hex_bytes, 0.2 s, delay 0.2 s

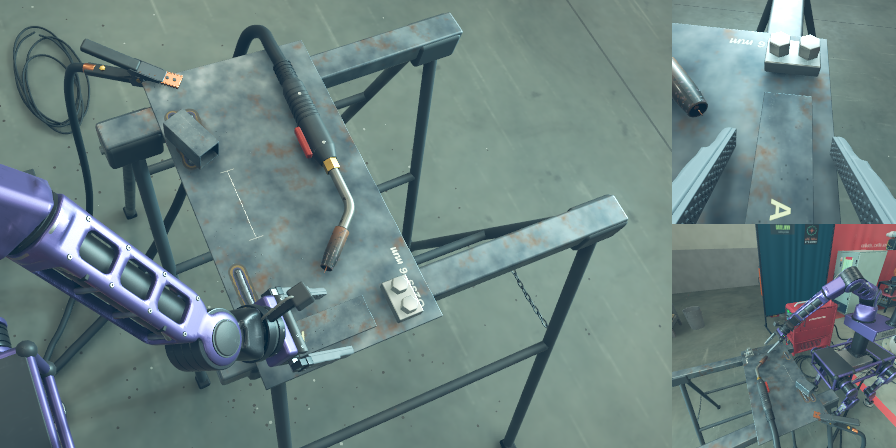R 132 929 281, 68 67 31, 42 0 -91, 80. Camera 1754, 14 90 42, 99 -15 0

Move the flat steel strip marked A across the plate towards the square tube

800800800800800800000
